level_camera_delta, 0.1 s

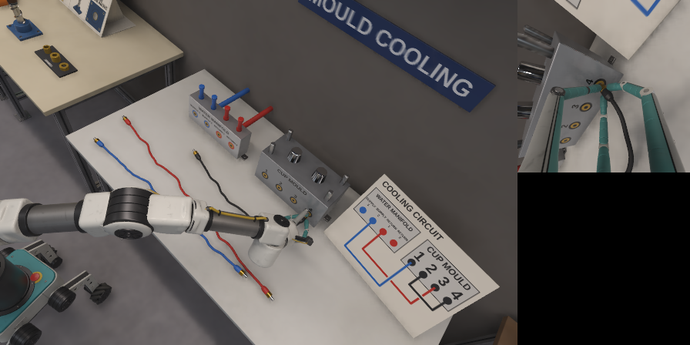R 333 975 519, 58 51 63, -34 86 -38, 15, tips 0 -12 199, 12 6 199, -13 8 199. Base. Camera 1030, 14 81 57, 98 -18 0

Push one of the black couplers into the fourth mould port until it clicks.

R501500500501500499485t500501500i494498498m508497498 B500500500
